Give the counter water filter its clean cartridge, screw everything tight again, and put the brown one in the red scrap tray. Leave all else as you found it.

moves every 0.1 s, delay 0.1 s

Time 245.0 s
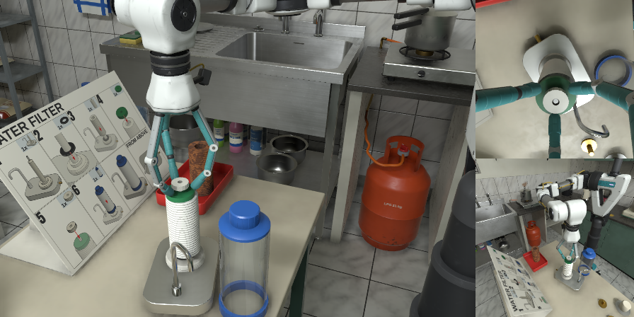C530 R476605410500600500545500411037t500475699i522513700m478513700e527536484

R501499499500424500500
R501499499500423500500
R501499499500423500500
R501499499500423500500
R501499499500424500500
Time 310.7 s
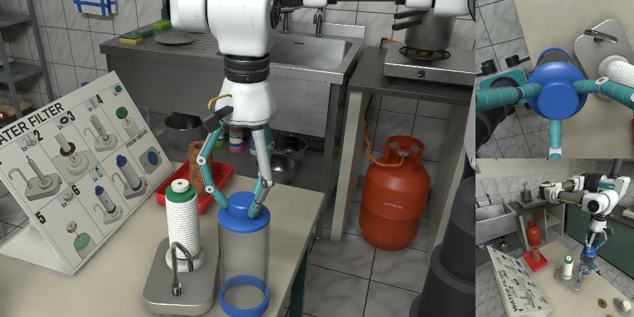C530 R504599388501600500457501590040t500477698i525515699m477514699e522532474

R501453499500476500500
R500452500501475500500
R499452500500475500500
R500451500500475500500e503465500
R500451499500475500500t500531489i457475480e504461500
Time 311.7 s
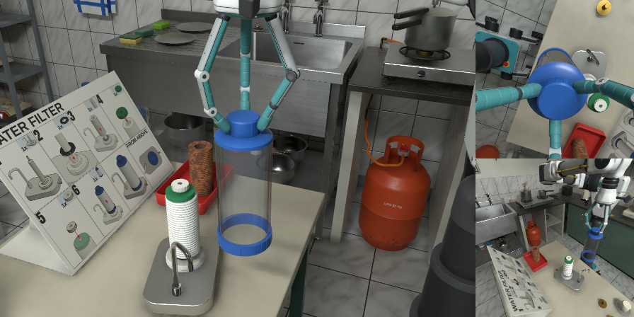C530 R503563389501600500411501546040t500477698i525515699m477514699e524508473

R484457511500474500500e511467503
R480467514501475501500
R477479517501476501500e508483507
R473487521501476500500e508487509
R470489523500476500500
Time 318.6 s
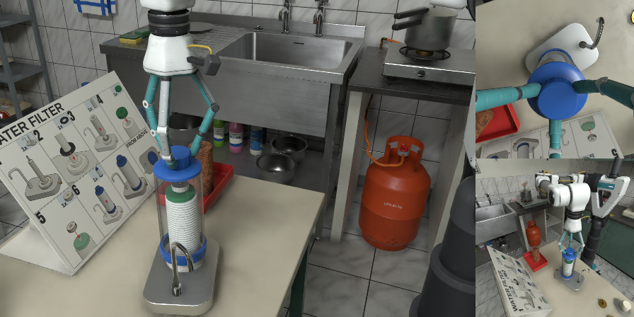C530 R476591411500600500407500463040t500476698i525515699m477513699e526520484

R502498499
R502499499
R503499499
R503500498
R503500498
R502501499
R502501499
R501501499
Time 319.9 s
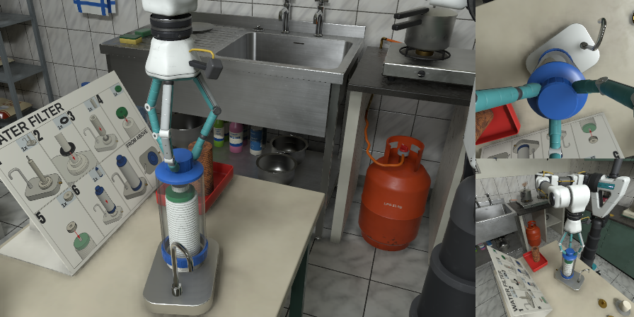C530 R476592411500600500407500463040t500476698i525515699m477513699e527521485

R501501498
R502501498
R502501498
R502501499
hold
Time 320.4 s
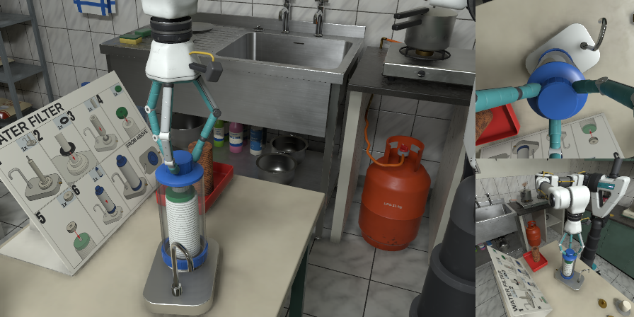C530 R476593411500600500407500463040t500476698i525515699m477513699e527521485

R501500499
R501500498
R501501498
hold
R500501498
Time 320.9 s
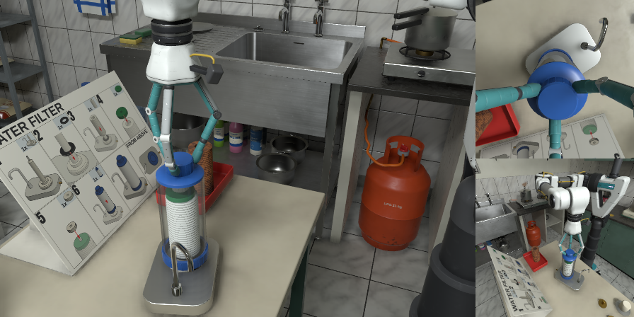C530 R476594411500600500407500463040t500476698i525515699m477513699e526521485

R501498498t500528491i457475479m544477477
hold
hold
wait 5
R501499497
R501499497500507500500
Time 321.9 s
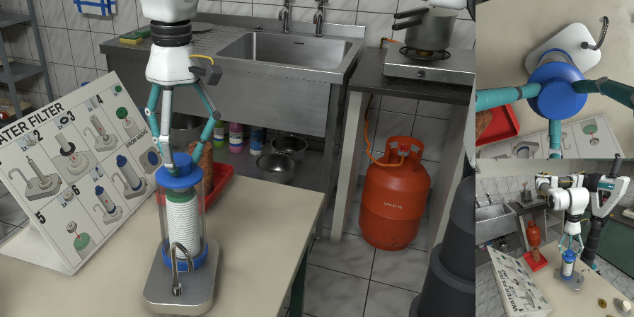C530 R476595411500600500407500464040t500476698i525514699m477513699e526522485

R502499497500517500500
R502499498500526500500
R502499498500530500500
R502499498500532500500
R502499498500533500500
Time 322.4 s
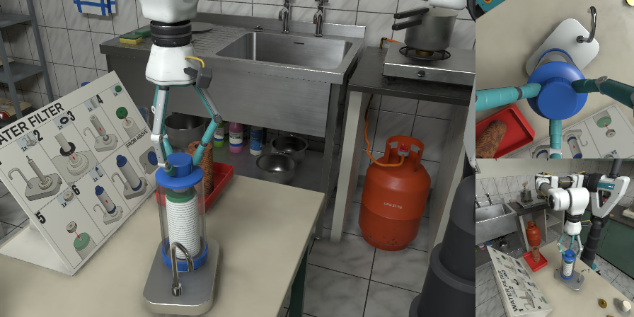C530 R476595411500600500401500488040t500476698i526514699m478514698e526522484

R502499498500533500500t499528492i455477479
R502499497500533500500
R502499497500533500500
R502500497500533500500
R502500497500533500500
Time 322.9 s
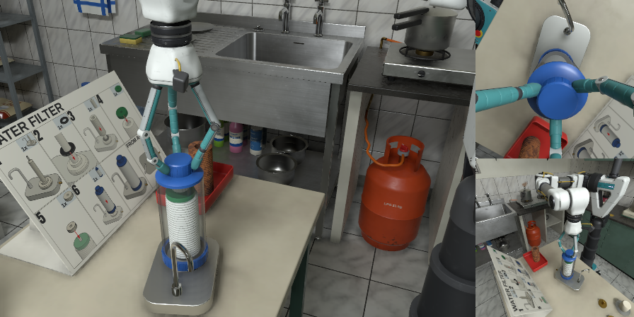C530 R477595411501600500405500531040t500476699i526514699m478514698e526521484

R502500497500533500500
R501500497500536500500
R501499497500541500500i455478479m542475478
R501499497501545500500
R501499497501548500500
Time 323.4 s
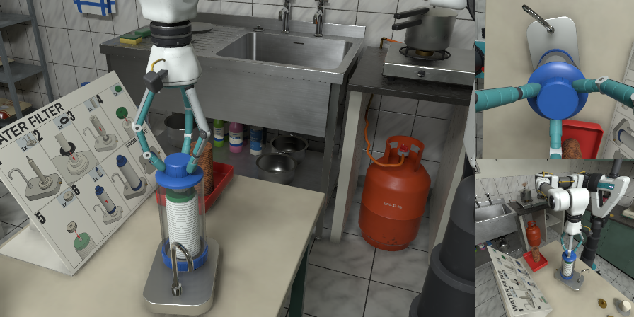C530 R477595410501600499430501572040t500476699i526514699m478514698e526521484

R501499497501549500500
R501499497500549501500
R500499497500549501500
R500500497500549500500
R500499497500549500500e500496498
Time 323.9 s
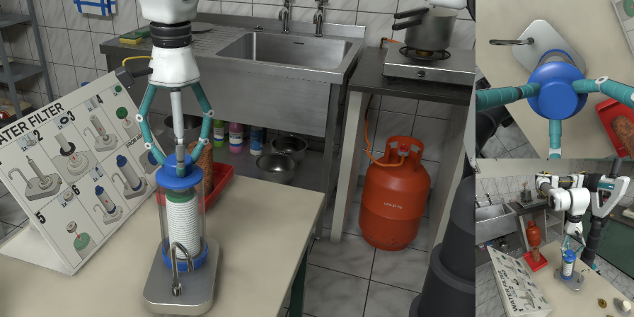C530 R477595410500600499488501599040t500476699i526514699m478514698e526521484

R501499497500549500500
R501499497500549500500
R500499497500548500500
R500499497500538500500
Ri454479479
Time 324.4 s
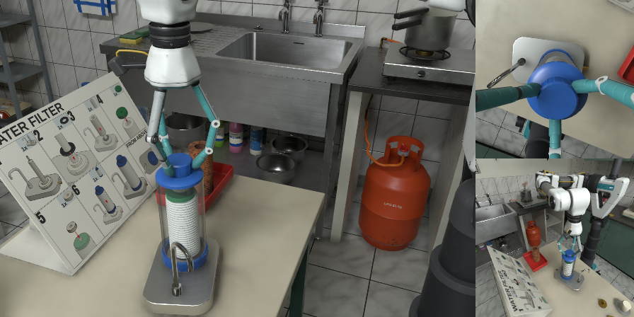C530 R476595410500600499550501587040t500476699i526514699m478514698e526519483

hold
hold
hold
hold
hold
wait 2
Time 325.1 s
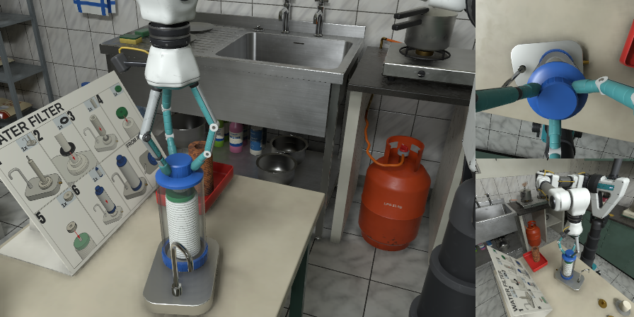C530 R476595410499600499562501578040t500476699i526514699m478513698e526519483

R501499498500505500500
R501499498500519500500
R501500498500532500500
R500500498500542499500
R500500498500547499500
R500499498500548499500
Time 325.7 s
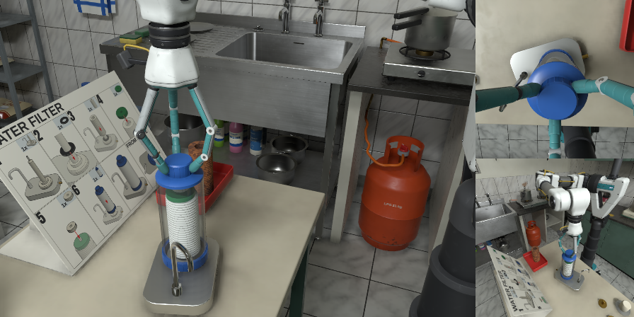C530 R476595410499600499580501560040t500476699i526514699m478513698e526518483

R500499499500549500500
R501499499500549500500
R501500500500549500500
R501500500500549500500
R500500500500549500500
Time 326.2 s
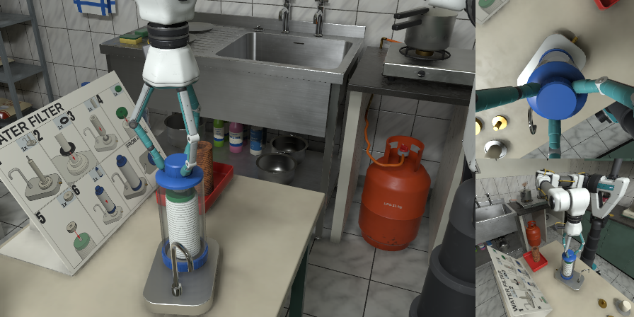C530 R476595410499600499600501499040t500475699i525514699m478513698e526518483

R500500500500549500500
R500500500500549499500
R501499500500549499500
R501499500500550500500e501495501
R502499500500550500500
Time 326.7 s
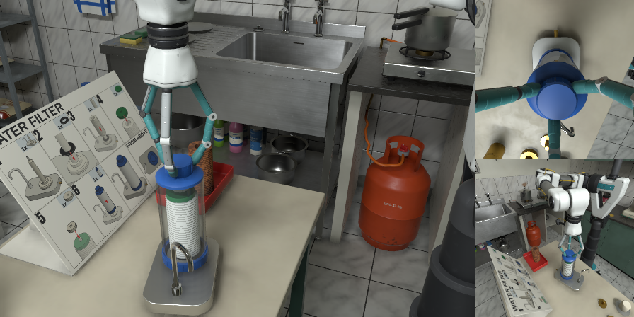C530 R475595410499600500579501439040t500475699i525514699m477513698e526516483

R502499500500549500500
R501500500499549500500
R501500500499549500500
R501499500499549500500
R501499500500544500500
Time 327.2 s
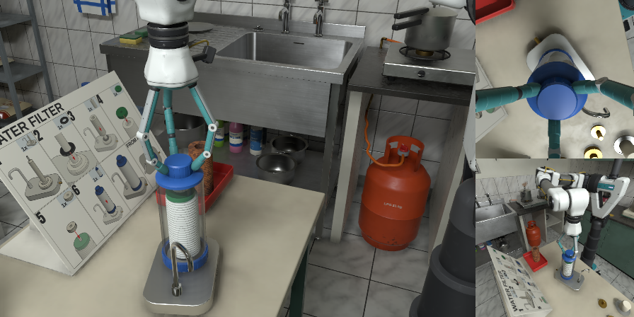C530 R475595410499600500525501403040t500476699i525515698m477513698e527514483

R501499500500530500500
R501499500500517500500
hold
hold
hold
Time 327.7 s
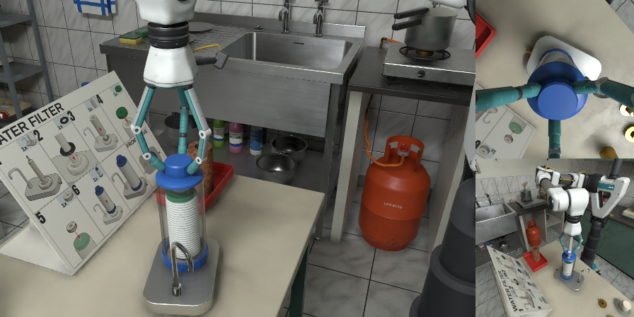C530 R475595411499600501486501401040t500476699i525515699m477513698e527514483

R501499499
Ri456477479m544477478
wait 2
R501500499t500517495i472486490m528486489
Rt500503499i495497499m505497499
Rt500499500i501500500m499500500
Rt500498500i501501500m499500500
Rt500498500i501501500m499500500
Rt500498500i501501500m499501500
Rt500491500i506503500m494504500
Rt500491500i507504500m492505500
